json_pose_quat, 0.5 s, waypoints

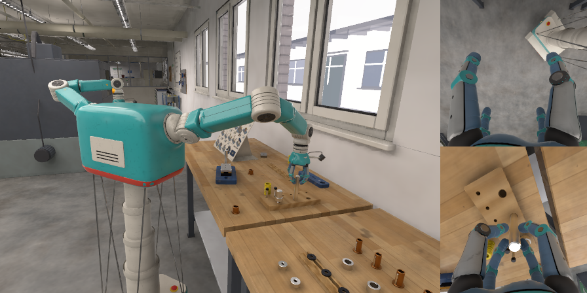R 288 -653 113, -1 0 -100, -90 43 1, 27, tips 0 -20 123, 20 0 123, 0 20 123, -20 0 123. L 290 401 278, 0 0 -100, 0 -100 0, 126, tips 0 73 123, 73 0 123, 0 -73 123, -73 0 123. Base. Camera -753 -842 529, 85 46 -26, 48 -88 1
{"right": {"position": [0.288, -0.653, 0.113], "rotation": [0.005, 0.533, -0.846, -0.002], "gripper": 0.027, "thumb": [0.000, -0.020, 0.123], "index": [0.020, 0.000, 0.123], "middle": [0.000, 0.020, 0.123], "ring": [-0.020, 0.000, 0.123]}, "left": {"position": [0.290, 0.401, 0.278], "rotation": [0.000, -1.000, 0.000, 0.000], "gripper": 0.126, "thumb": [0.000, 0.073, 0.123], "index": [0.073, 0.000, 0.123], "middle": [0.000, -0.073, 0.123], "ring": [-0.073, 0.000, 0.123]}, "base": [0.000, 0.000, 0.000]}

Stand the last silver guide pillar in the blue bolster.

{"right": {"position": [0.288, -0.653, 0.114], "gripper": 0.009, "thumb": [0.000, -0.012, 0.123], "index": [0.011, 0.000, 0.123], "middle": [0.000, 0.009, 0.123], "ring": [-0.011, 0.000, 0.123]}}
